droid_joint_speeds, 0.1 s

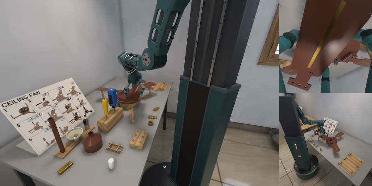R joints 83 15 76 -27 -107 -31, 63 -405 892, -8 -33 -94, 63 -75 21, 102, tips 0 -58 152, 52 30 153, -52 30 152. Torso joints 842. Base. Camera 422 342 1249, -43 -80 -41, -87 49 -3

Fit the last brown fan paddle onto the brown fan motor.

[-0.48, 0.12, -0.55, -0.33, 0.01, -0.63, 0.41, 0.000, 0.000, 0.000, 0.000, 0.000, 0.000, 0.000, 0.000, 0.000, 0.000, 0.000, 0.000, 0.00]
